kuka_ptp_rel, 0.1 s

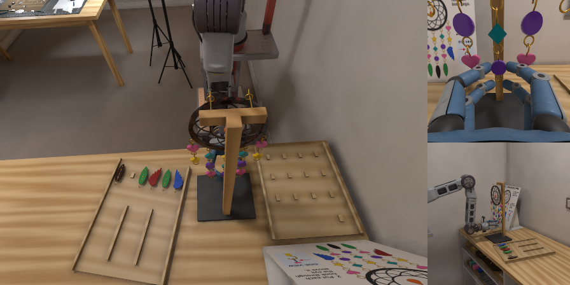R joints 10 67 120 -10 -97 88, 866 -66 944, 100 0 0, 0 -100 1, 22, tips 18 -19 146, 18 20 146, -18 13 144, -18 -14 144. Torso joints 513. Base. Camera 1146 -105 1551, -56 1 -83, 6 100 -2

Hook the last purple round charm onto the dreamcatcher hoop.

GRIP(7.8)
SET_thumb({thumb_x 0.0, thumb_y -1.4, thumb_z 0.6})
SET_index({index_x 0.0, index_y 2.5, index_z 1.0})
